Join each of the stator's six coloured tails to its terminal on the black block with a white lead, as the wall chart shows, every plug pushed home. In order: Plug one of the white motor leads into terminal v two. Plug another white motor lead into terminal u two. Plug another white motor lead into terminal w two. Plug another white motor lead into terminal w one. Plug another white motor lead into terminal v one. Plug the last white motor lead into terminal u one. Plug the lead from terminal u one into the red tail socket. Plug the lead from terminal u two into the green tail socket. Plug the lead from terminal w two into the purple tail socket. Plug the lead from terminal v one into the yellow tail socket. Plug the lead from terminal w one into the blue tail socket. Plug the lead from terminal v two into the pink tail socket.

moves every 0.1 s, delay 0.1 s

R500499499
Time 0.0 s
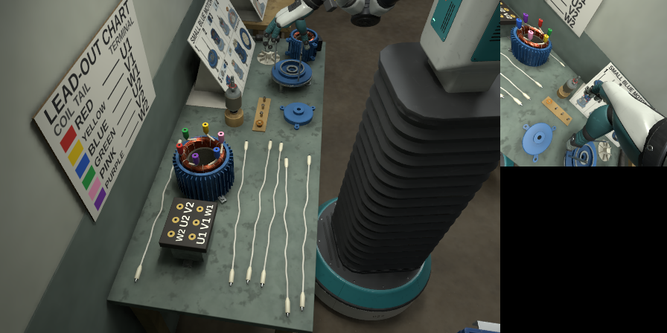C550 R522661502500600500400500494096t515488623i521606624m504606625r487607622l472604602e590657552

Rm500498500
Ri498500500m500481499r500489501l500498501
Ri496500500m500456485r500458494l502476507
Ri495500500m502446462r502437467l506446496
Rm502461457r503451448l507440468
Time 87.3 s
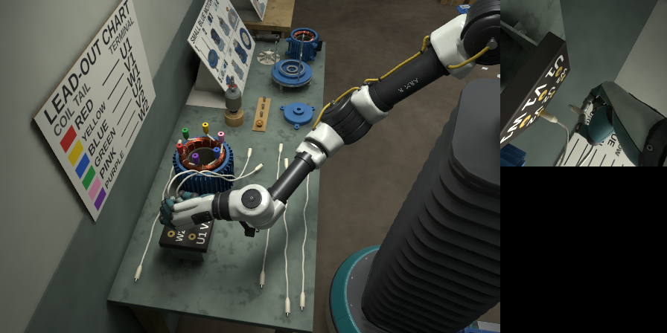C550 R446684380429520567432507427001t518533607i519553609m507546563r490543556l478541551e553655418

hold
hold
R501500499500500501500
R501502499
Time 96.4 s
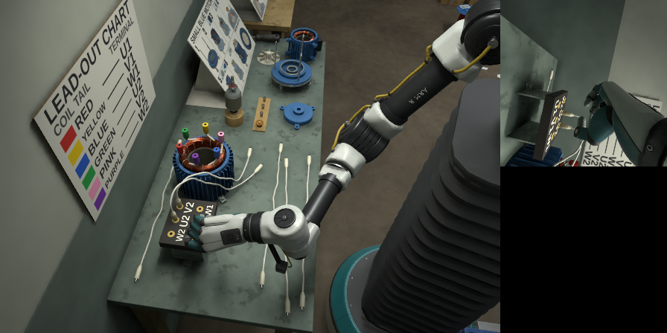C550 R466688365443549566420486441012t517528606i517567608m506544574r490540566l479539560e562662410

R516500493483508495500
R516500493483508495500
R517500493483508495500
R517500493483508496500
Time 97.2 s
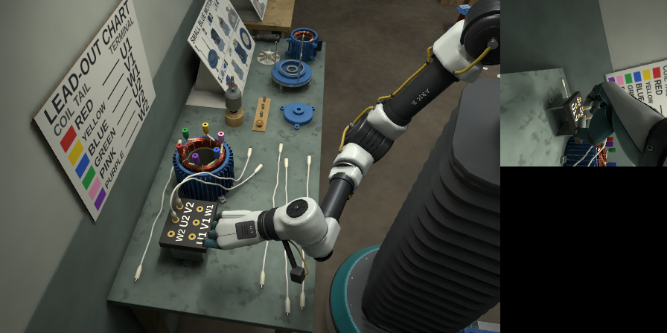C550 R480691359464582544408476469013t517527606i517567608m506544574r490540566l479539560e565664410

R516509496483508495500
R515511496483508495500
R515514497483508495500
R515515496483508495500
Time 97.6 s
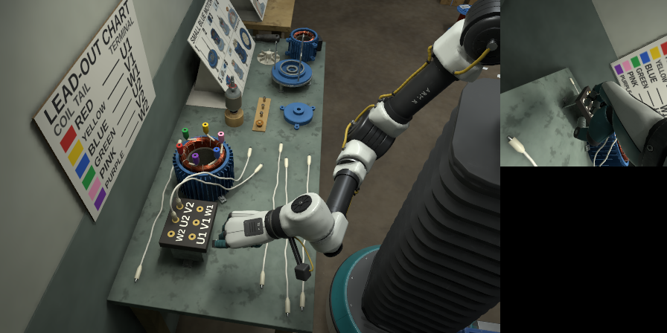C550 R486696357474593527404477485013t517527606i517567608m506544574r490540566l479539560e567664414

R515515497483508495500
R515514496483507495500
R515515497483507495500
R516515497482508495500
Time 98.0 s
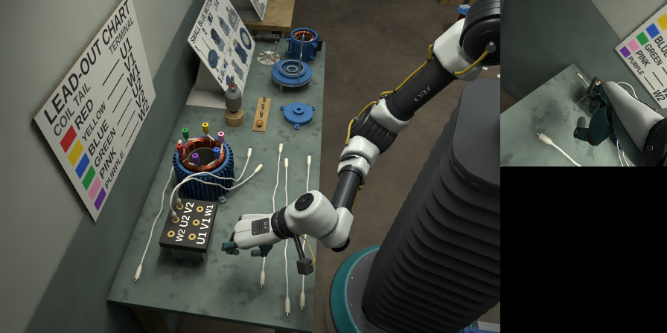C550 R492703354482598506402482500013t517527606i517567608m506544574r490540566l479539560e570665418

R516516497482508495500
R515517498483507496500
R514520497485507496500
R513522497486506496500
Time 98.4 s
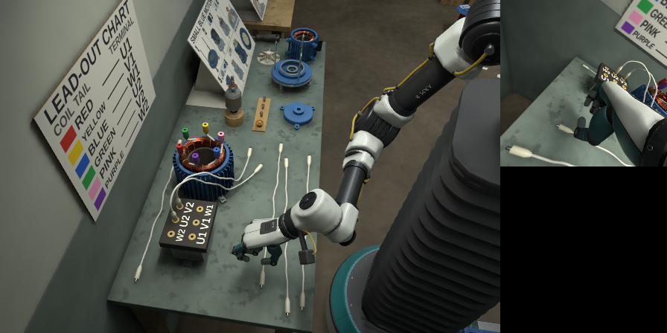C550 R498710353487598484401490514013t517527606i517567608m506544574r490540566l479539560e573665424

R511526497489505497500
R509528498493503498500
R506523498496502499500
R504515498
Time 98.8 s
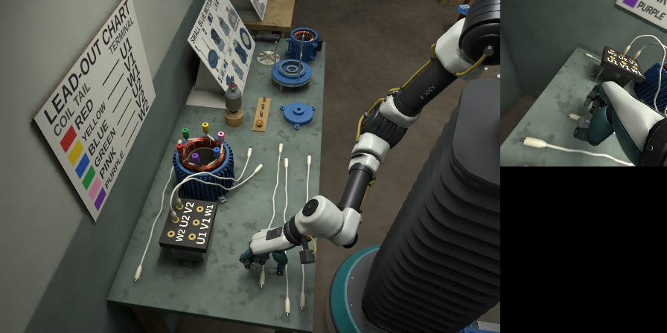C550 R502721351490596472402496521013t517527606i517567608m506544574r490540566l479539560e578667425

R502506498499500500500
hold
R501499500
hold
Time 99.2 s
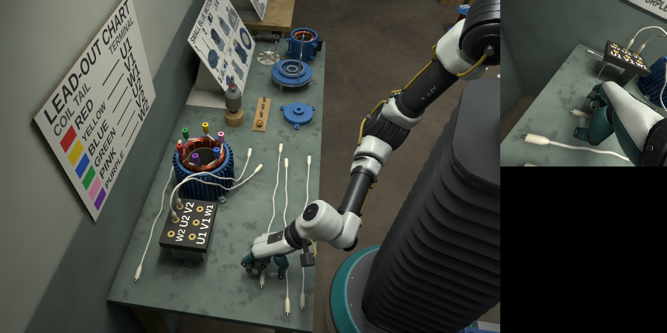C550 R503723351490595471402496521013t517527606i517567608m506544574r490540566l479539560e580668424

hold
R500501498500499500500
R499504498500497500500
R498506497500496500500
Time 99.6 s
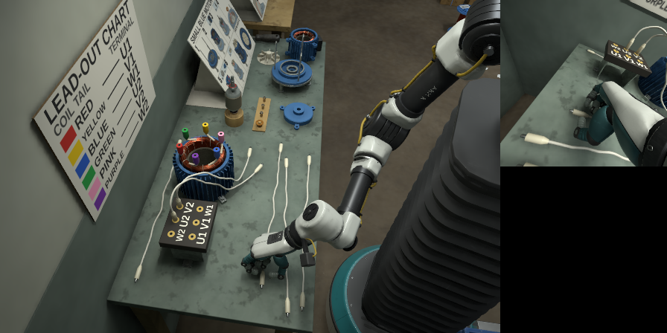C550 R502724351491595471402496520013t517527606i517567608m506544574r490540566l479539560e580668424

R498506498500496500500
R499506498
R500505499
R501504498
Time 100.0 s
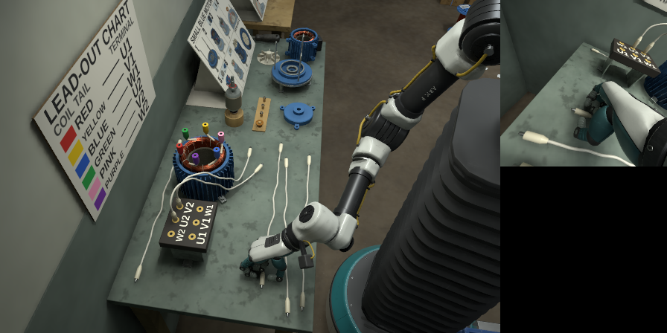C550 R502727350492595470401497516013t517527606i517567608m506544574r490540566l479539560e580668423

R501504499
hold
R501501500
hold
hold
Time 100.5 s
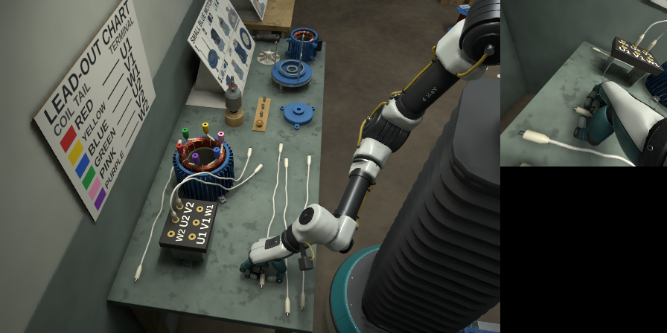C550 R502729350492595470401497516013t518527606i517567608m506544574r490540566l479539560e580668422

Rt500504501i501494500
hold
Ri501494500
Rt499503500i500494499
Ri500494500
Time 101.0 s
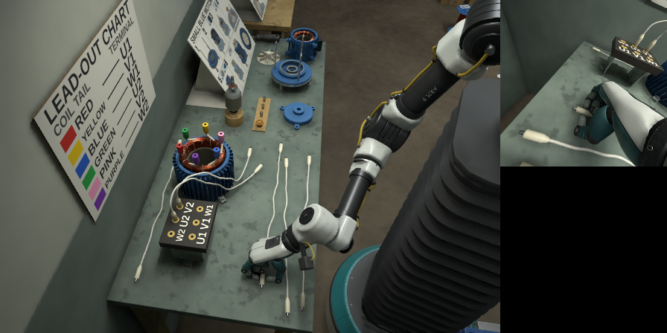C550 R502729350492595470401497516007t518530606i518561608m506544574r490540566l479539560e580668423

Rt499503500i500495500
Rt500503501i501495500
Rt500499500i500498499
Rt500502499i501497498m500500499r500500499l500501498
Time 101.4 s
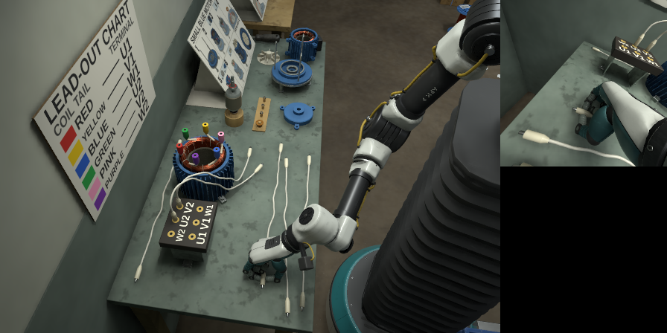C550 R502729350492595470401497516002t518533606i519556609m506543574r490540566l479539560e580668423

R500501499t500503498i501496497m501500497r500500497l501500497
Rt500504499l501500497
Ri501495498m500500497r500500497l501500497
Rm500500497r500500497
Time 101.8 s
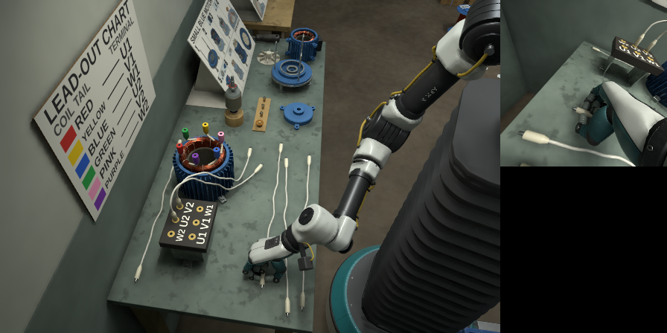C550 R502729350492595470401497516001t518534606i519556608m507544571r490540563l479539557e580668422

Ri500495498m500500497l500500498
Rm500500497r500500497l500500498
hold
Rm500500497r500501498l500501498
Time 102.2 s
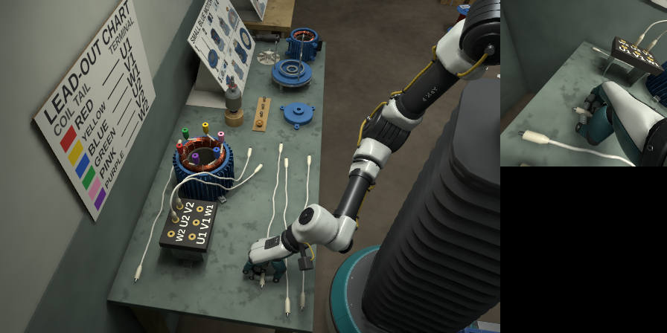C550 R502729350492595470401497516001t518534606i518556608m507544568r490540560l479539554e580668422

hold
R501499500
R501497500m500501499r500501499l500501499
R501494500
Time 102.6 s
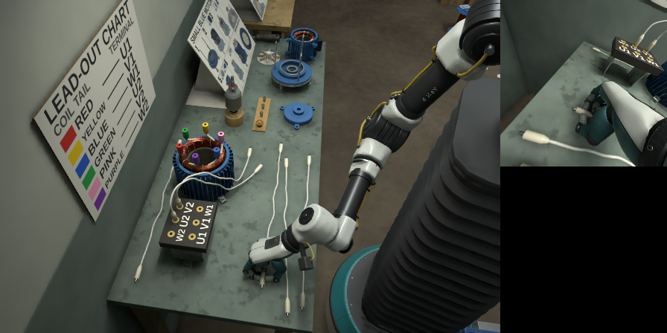C550 R502729350492595470401497516001t518534606i518556609m507544565r490541558l479540552e580668422

R501490499t500501499i501496498m500501500r500501500l500501500
R501488499m500500502r500501501l500500502
R501488499m500499503r500500502
R501488499l501499502
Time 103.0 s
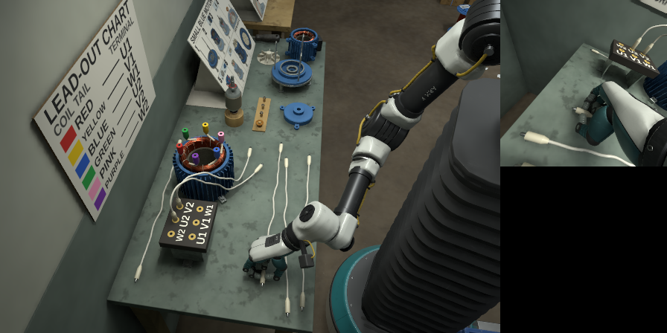C550 R502725350492595470401497516001t518534606i519556609m507544565r490542558l478541553e580668424

R501488499
R501490499
hold
hold
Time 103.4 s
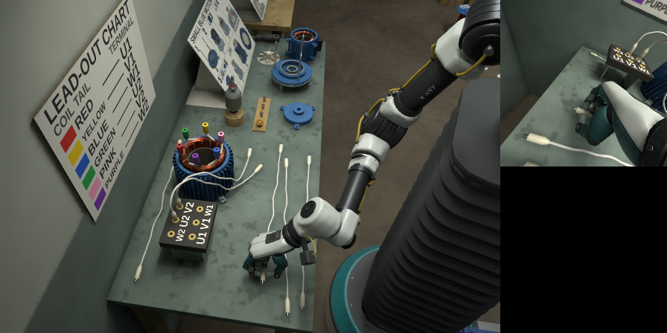C550 R502722350492595470401497516001t518534606i519556609m507544567r490541560l479540554e579667425

hold
hold
hold
R500499499
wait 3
R499494499502499501500t500503499i501494497
R498488500505498502500t500504498i501494496m500501498r500501498l500501498
R497478499509496503500t500505498i501493496
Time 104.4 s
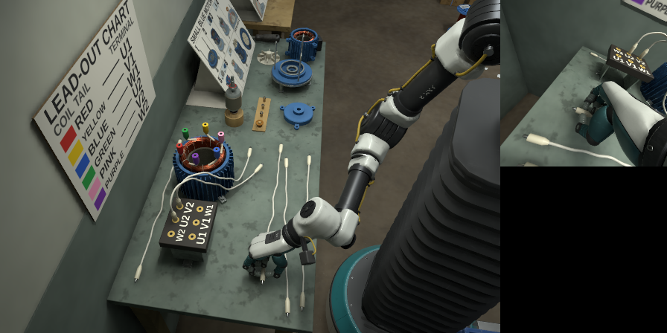C550 R502721350492595471401496516001t518534606i519556609m507544567r490541560l479540554e578667425

R497471499512495503500m500500497r499501498
R495466499514494504500m500501498r499501498l500501498
R493467500516493505500
R491471500516493505500m500501499
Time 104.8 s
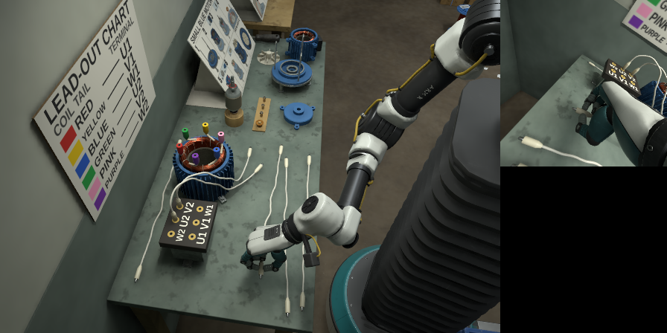C550 R500712351489598484401490508001t518534606i519555608m507544564r490543557l479541552e576666423

R490477500516493505500
R488482501516493505500t500505497
R486484502516493505500
R485484502516493505500
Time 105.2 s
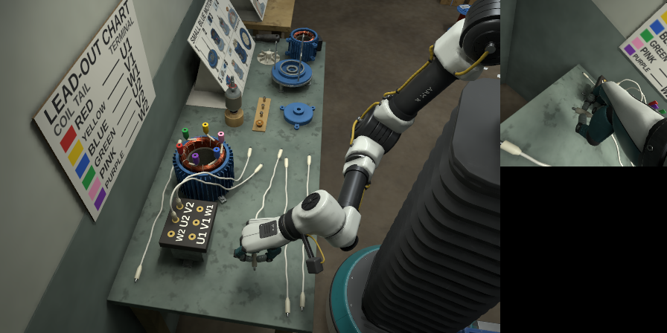C550 R495702352483598504402483495001t518534606i519555608m507545563r490543556l478542551e572666418

R486485503516493505500
R486486503516493505500
R486486503516493505500
R487486504516493505500
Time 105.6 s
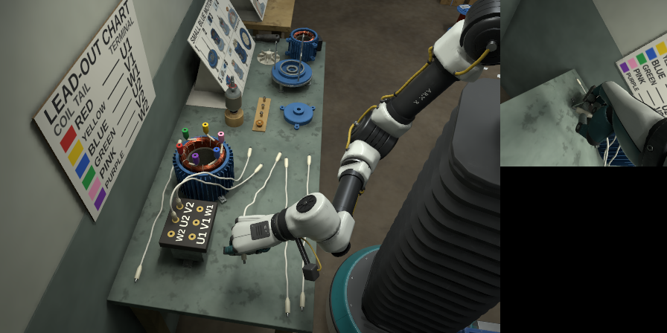C550 R489697354475594524404479482001t518534606i519555608m507545563r490543556l478542551e569665414

R488486503516493506500
R488486503516493506500
R488486503516493505500
R487486505516493505500
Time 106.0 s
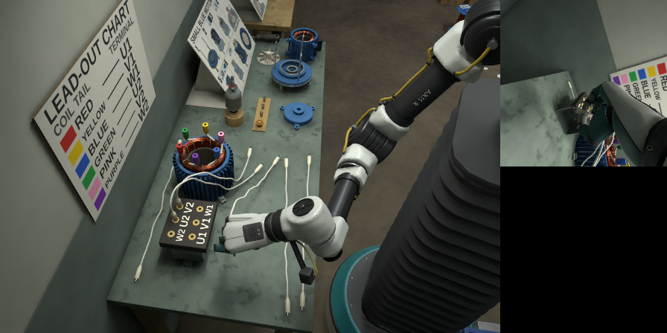C550 R483692356465585541408478468001t518534606i519555608m507545563r490543556l478542551e567665410

R486487505516493505500
R484490505515493505500
R481493505515493505500
R477495507516493505500
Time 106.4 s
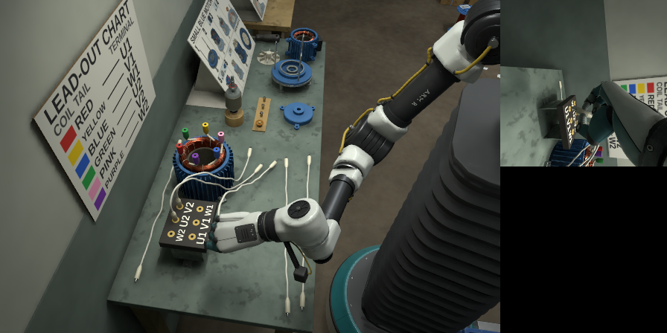C550 R477687358456572554413481455001t518534606i519555608m507545563r490543556l478542551e565664409

R475496508516493505500
R474496508516493505500
R475497508515493505500t500506497i501493497r500500499
R475497509515492505500i501494497
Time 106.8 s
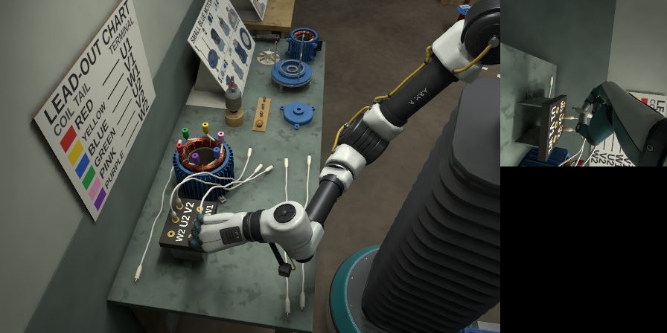C550 R466685362446556563419486443001t518534606i519555608m507545563r490543556l478542551e561661408

R475497509516492505500i501493497
R475497509516493505500t501505497i501494497
R475498509515493505500
R477502510514493505500
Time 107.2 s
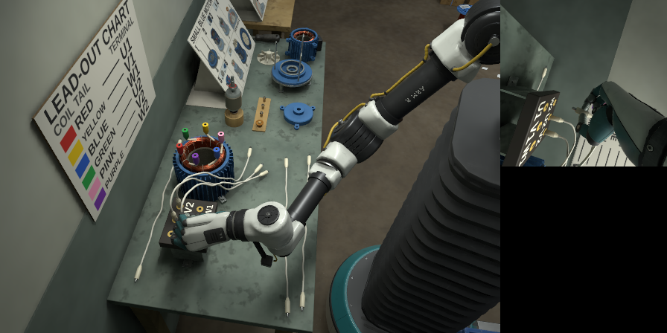C550 R455684365436537568426495433001t518534606i519555609m507545563r490543556l478542551e557659407

R479505510512494504500
R485505507508496503500
R491503505505497502500
R497501502
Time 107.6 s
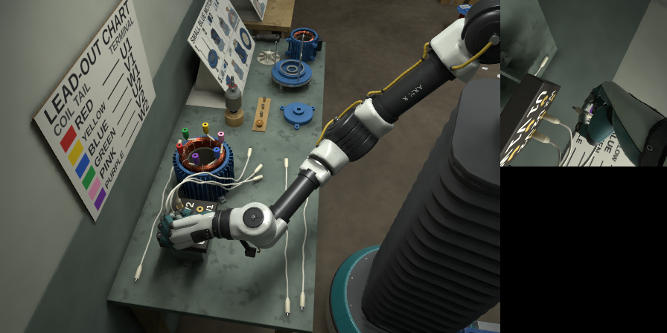C550 R446685369430522568431503428001t519534606i519555609m507545563r490543556l478542551e554657407

hold
hold
hold
hold
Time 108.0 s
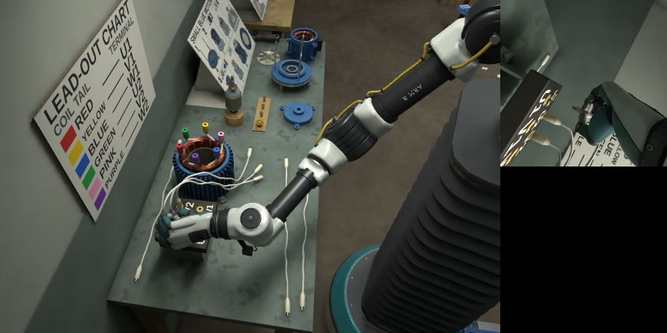C550 R445686369429520567432504427001t519534606i519555609m507545563r490543556l478542551e553656407

hold
R502497501
hold
hold
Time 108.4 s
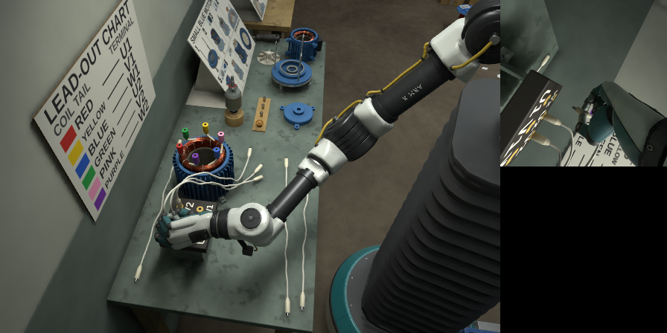C550 R445686369429521567432504426001t519534606i519555609m507545563r490543556l478542551e553656407

hold
hold
hold
hold
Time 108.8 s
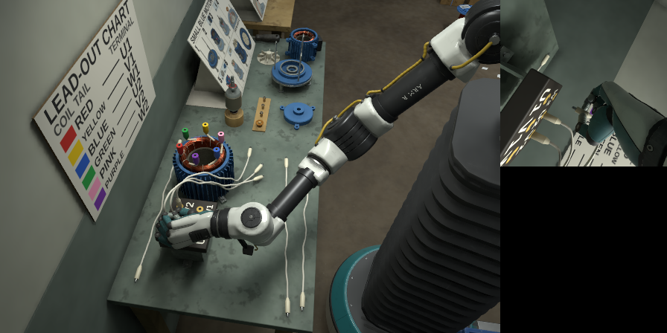C550 R445686370429521567432504426001t519534606i519555609m507545563r490543556l478542551e553657407

hold
hold
hold
hold
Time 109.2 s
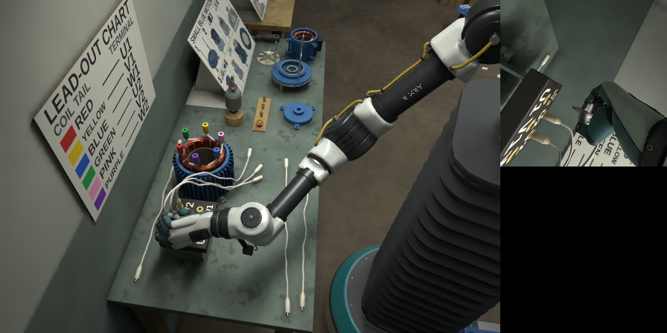C550 R445686370429521567432504427001t519534606i519555609m507545563r490543556l478542551e553656407

R501499500
R501501500500500501500
R501504500500500502500
R501507500499500503500
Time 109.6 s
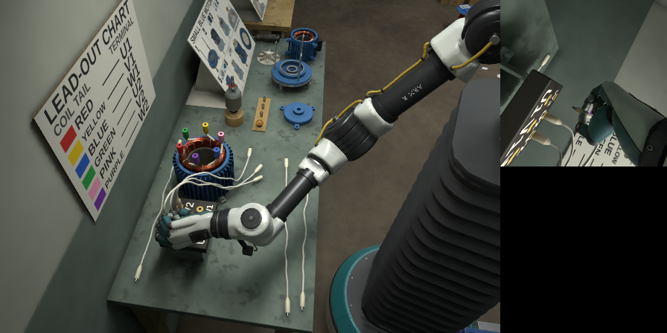C550 R445686370428520567432503427001t519534606i519555609m507545563r490543556l478542551e553657407

R501509499499500503500
R501509499499500503500
R501509499
R501510500500500502500
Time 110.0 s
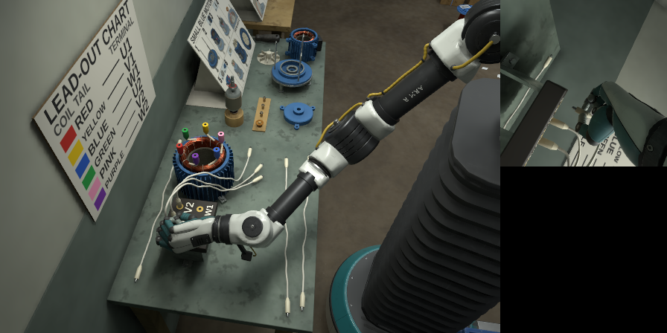C550 R445690369428518567432499427001t519534606i519555609m507545563r490543556l478542551e554657404

R501509500
R502507501
R502504500
R502502500t499505497i501493496
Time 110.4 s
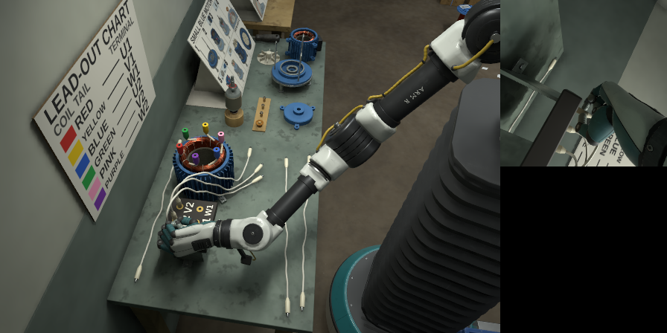C550 R445694370428517567432499427001t519534606i519555609m507545563r490543556l478542551e554657402

hold
hold
hold
R502499500t500507496i502491495
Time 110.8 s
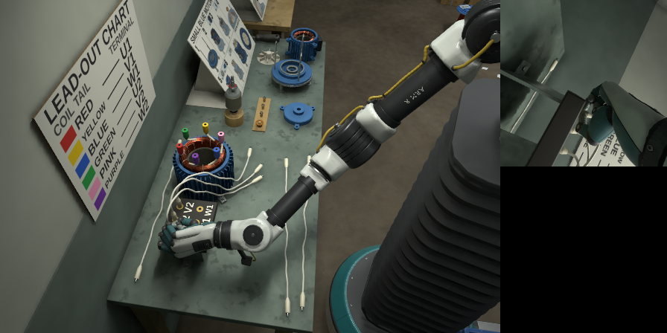C550 R445695369428517567432499427001t518534606i519555609m507545563r490543556l478542551e554657401

R502500500t500508496i502490495
R502501500i502490494
R502501500
R501502500
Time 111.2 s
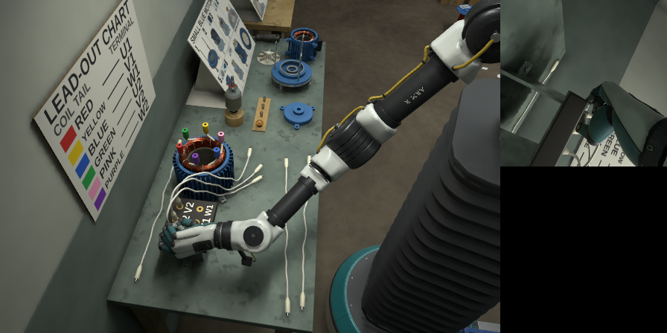C550 R445696369428517567432499427001t518534606i519555609m507545563r490543556l478542551e554657401

R501503500
R501503500t501509495i502489494
R501503500t502511494i503488493
R502504501t502513493i502486491
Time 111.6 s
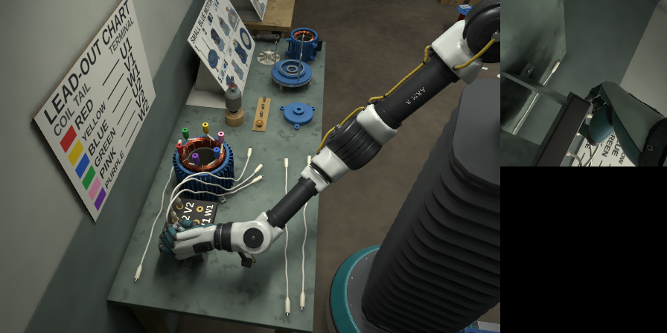C550 R445697369427517567432498427001t517535606i521555609m507545563r490543556l478542551e554657400

R502505501t503515491i502484489
Rt503517490i504483488
Rt504518489i505481487
hold
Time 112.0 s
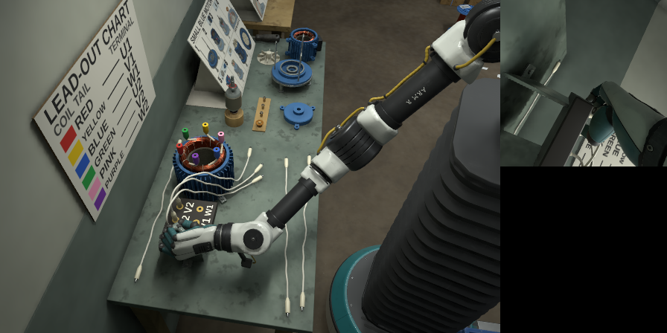C550 R445698369428517567432498427000t516535606i519555609m507545563r490543556l478542551e554656399

hold
R502504501t505521486i505479484
R502505501i505479483
R501506500t505522486
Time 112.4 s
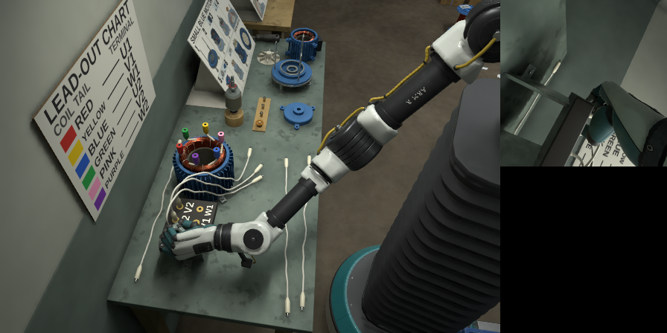C550 R445698369428517567432498427000t516535606i519555609m507545563r490543556l478542551e554656399

R501507500
R501507500
R501506500
R501507500
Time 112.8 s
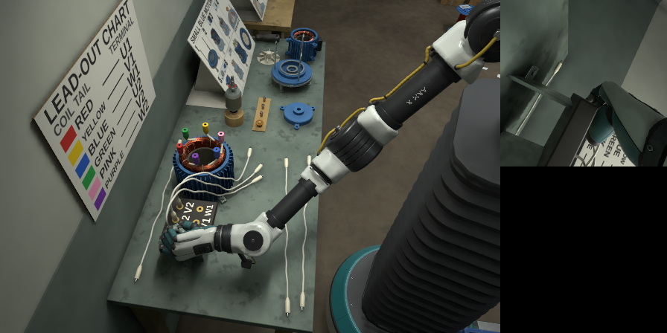C550 R445699369428517567432498427000t516535606i519555609m507545563r490543556l478542551e553656398

R501509500
R502509500
R502510500
R502509500500500499500
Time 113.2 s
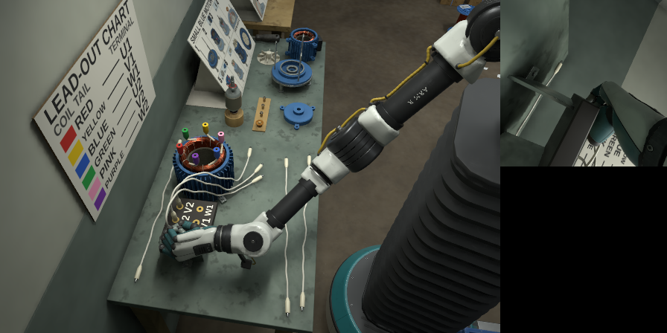C550 R445699369427517567432498427000t515535606i519555609m507545563r490543556l478542551e553656397

hold
hold
R502505500
R502503500
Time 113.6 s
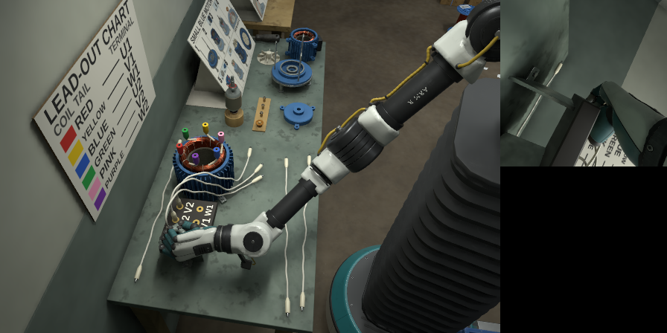C550 R445699369427517567432497427000t514535606i519555609m507545563r490543556l478542551e553656397

R502500500
R502497499
R502495499
R502494499
